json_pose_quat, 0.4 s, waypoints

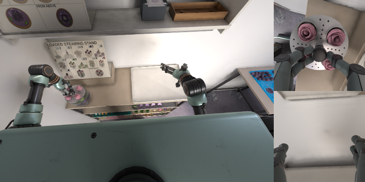R 500 -269 1199, 91 0 -42, 0 100 0, 126, tips 0 -75 146, 12 74 147, -12 74 147. L 453 474 1036, 0 0 -100, 98 18 0, 24, tips 0 22 146, 12 -19 147, -12 -18 146. Base. Camera 114 -4 1658, 43 -3 -90, -7 -100 0
{"right": {"position": [0.500, -0.269, 1.199], "rotation": [0.537, -0.001, 0.844, 0.000], "gripper": 0.126, "thumb": [0.000, -0.075, 0.146], "index": [0.012, 0.074, 0.147], "middle": [-0.012, 0.074, 0.147]}, "left": {"position": [0.453, 0.474, 1.036], "rotation": [0.002, 0.640, 0.769, 0.001], "gripper": 0.024, "thumb": [0.000, 0.022, 0.146], "index": [0.012, -0.019, 0.147], "middle": [-0.012, -0.018, 0.146]}, "base": [0.000, 0.000, 0.000]}

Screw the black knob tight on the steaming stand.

{"left": {"position": [0.453, 0.475, 1.034], "rotation": [0.001, 0.638, 0.770, 0.000], "gripper": 0.039, "thumb": [0.000, 0.029, 0.145], "index": [0.012, -0.027, 0.147], "middle": [-0.012, -0.027, 0.146]}}
